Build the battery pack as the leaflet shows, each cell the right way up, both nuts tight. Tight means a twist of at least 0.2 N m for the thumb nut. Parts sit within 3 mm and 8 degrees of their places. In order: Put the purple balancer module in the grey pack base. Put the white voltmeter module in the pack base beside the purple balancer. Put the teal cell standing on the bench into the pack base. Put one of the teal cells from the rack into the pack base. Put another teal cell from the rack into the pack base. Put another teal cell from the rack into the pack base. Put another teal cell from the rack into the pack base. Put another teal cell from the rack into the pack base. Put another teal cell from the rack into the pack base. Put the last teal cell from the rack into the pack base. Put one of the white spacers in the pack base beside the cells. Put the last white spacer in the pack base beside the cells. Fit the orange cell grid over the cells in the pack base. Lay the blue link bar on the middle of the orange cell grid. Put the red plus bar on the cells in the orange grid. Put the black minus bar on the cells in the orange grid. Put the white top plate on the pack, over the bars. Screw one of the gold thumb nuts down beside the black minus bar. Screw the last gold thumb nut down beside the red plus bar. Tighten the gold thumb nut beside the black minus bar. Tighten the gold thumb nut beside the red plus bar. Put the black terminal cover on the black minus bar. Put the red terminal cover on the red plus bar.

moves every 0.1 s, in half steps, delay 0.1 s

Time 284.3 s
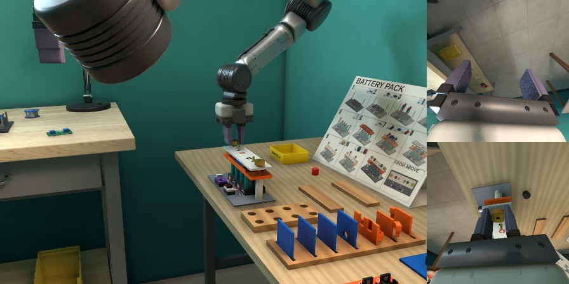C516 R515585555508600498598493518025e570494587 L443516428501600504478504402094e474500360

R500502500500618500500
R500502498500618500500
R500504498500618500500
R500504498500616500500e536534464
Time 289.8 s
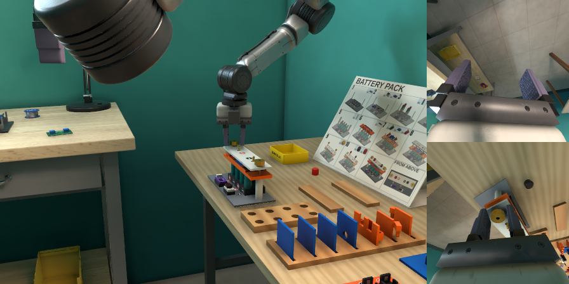C516 R516585554508600497600492502034e571496586 L443516428501600504478504402094e474500360

R500500500498386500500
R500500500500386500500
R500500500500384500486
R500500500500386500500
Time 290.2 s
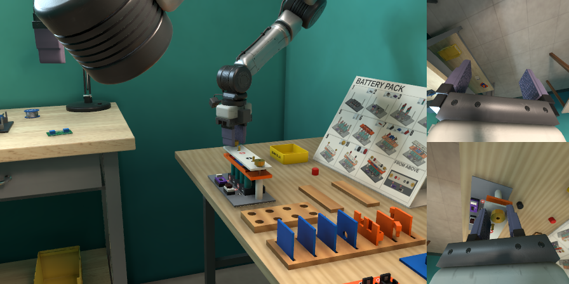C516 R512585555507600504565492576034e566492589 L443516428501600504478504402094e474500360

R500500500500402500500
R498500500500480500500
R498500498500564500500
R502500498500606500500
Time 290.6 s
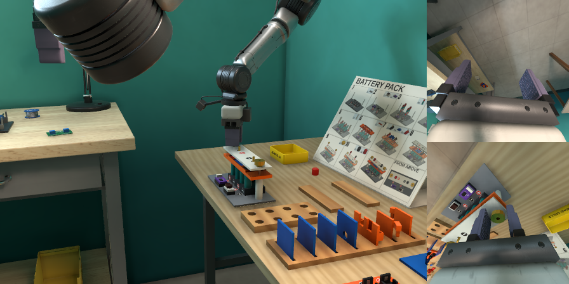C516 R509585555506600506532492595034e562489591 L443516428501600504478504402094e474500360

R502500500500614500500
R500500502500614500500
R500500500500614500500
R500500500500614500500
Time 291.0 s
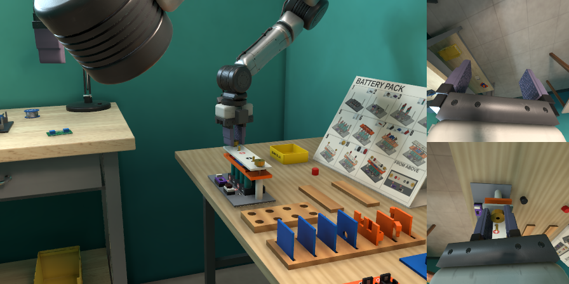C516 R514585555508600500591492540025e567492589 L443516428501600504478504402094e474500360

R498500500500614500500
R498500500500616500492e531526478
R498500500500616500500
R498500500500614500500
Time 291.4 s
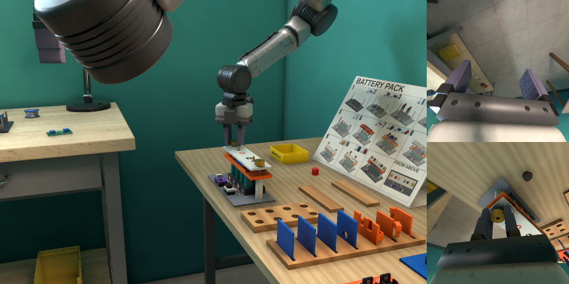C516 R517585552506600494590492458025e573497585 L443516428501600504478504403094e474500360

R498500500500614500500
R498500500500614500500
R498500500500614500500
R498500500500616500500
